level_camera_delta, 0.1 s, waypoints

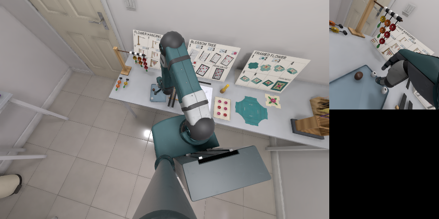R -55 834 565, -17 95 26, -25 -30 92, 15, tips 15 26 124, 15 68 126, 7 43 74. Base. Camera 915, 0 93 36, 100 0 0

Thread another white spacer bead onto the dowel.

R515514519486538540499t500500500i500500500m500500500 B500500499
